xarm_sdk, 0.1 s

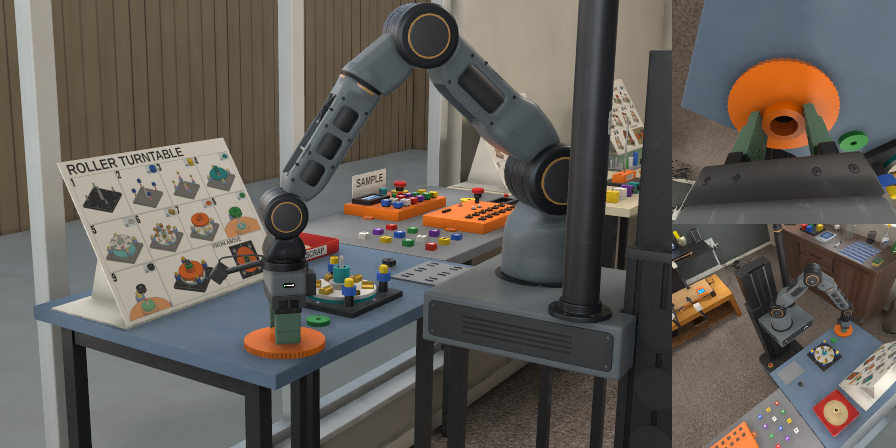R 358 315 25, 0 -1 -100, 72 -70 0, 46. Base. Camera -470 1409 496, 54 -81 -22, -83 -56 0
arm.set_servo_cartesian([358.2, 315.2, 24.8, 179.8, 0.5, 45.8])
arm.set_gripper_position(420)
base.move(0.0, 0.0, 0.0)

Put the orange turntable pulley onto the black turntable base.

arm.set_servo_cartesian([358.2, 315.3, 32.7, 179.8, 0.5, 45.8])
arm.set_gripper_position(333)
